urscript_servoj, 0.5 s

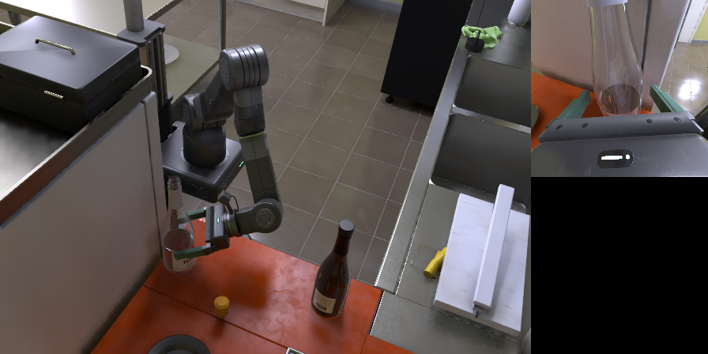R joints 41 49 90 -61 88 -37, 254 -472 103, -84 -43 -34, -46 89 0, 110. Torso joints 455. Camera 733 -1199 1106, -26 69 -68, 91 40 7
servoj([0.7195, 0.8494, 1.5764, -1.0675, 1.5403, -0.6508])
rq_move(0)
set_torso([0.455])

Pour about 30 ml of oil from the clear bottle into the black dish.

servoj([0.7643, 0.8530, 1.6055, -1.1026, 1.4975, -0.6354])
